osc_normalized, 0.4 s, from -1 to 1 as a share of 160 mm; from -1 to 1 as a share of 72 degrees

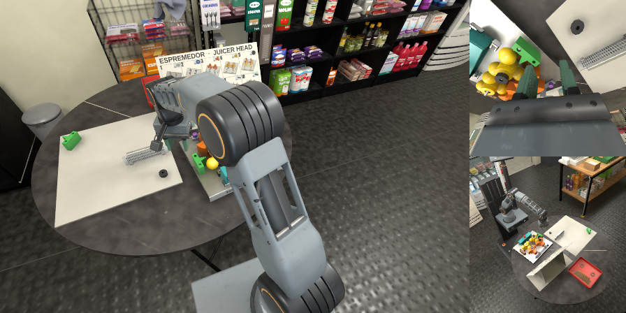R 548 134 151, 0 -1 -100, 39 92 -1, 40. Base. Head -20 49. Camera 13 140 665, 62 -23 -75, -34 -94 0

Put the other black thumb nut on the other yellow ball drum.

[0.030, 0.158, -0.075, 0.001, 0.000, 0.214, 0.15, 0.000, 0.000, 0.000, 0.000, 0.000]
